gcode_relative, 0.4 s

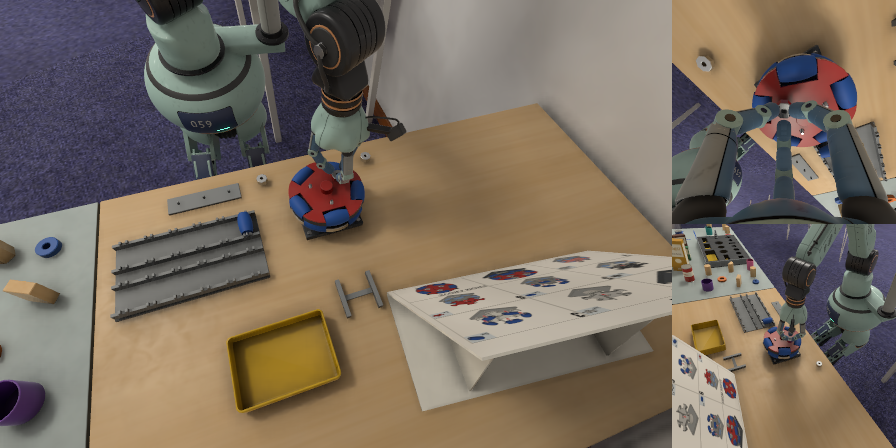R 406 299 103, -1 0 -100, 61 -79 -1, 14, tips 0 -15 146, 13 7 146, -13 7 146. Base. Camera 791 215 572, -49 11 -86, 17 98 3

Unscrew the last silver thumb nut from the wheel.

G91 G1 X0.0 Y0.0 Z0.0 A-0.3 B-0.5 C-51.5 S14.0
